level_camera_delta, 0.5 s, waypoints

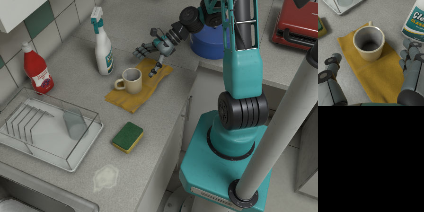R -48 728 779, -74 57 -36, -44 0 90, 98, tips 0 -58 122, 19 56 124, 0 55 123, -19 56 123. Camera 833, 0 78 62, 100 0 0

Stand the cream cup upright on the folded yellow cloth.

R522427532514482476501i500500500m500500500r500500500
